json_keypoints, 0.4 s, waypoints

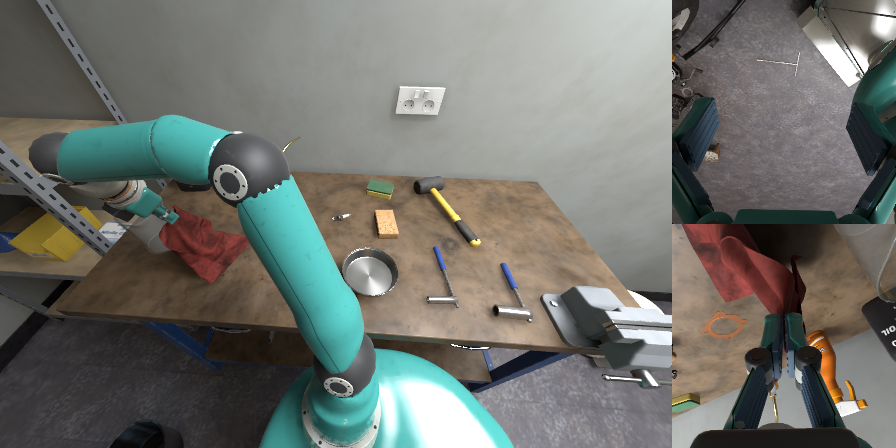R 489 -453 195, 7 -41 -91, 89 -39 24, 2. L 400 220 197, 0 0 -100, -71 -71 0, 96. Camera 67 -80 595, 5 -68 -73, -100 -7 0
{"right": {"points": [480.7, -404.1, 304.4, 478.9, -448.9, 192.5, 498.2, -457.5, 197.8]}, "left": {"points": [399.7, 220.1, 316.7, 359.0, 178.8, 196.7, 440.8, 261.0, 196.8]}}

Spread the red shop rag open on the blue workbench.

{"right": {"points": [480.4, -361.7, 332.3, 477.2, -421.5, 227.9, 491.9, -432.6, 235.7]}, "left": {"points": [399.5, 220.1, 316.7, 358.8, 178.8, 196.7, 440.7, 261.0, 196.8]}}
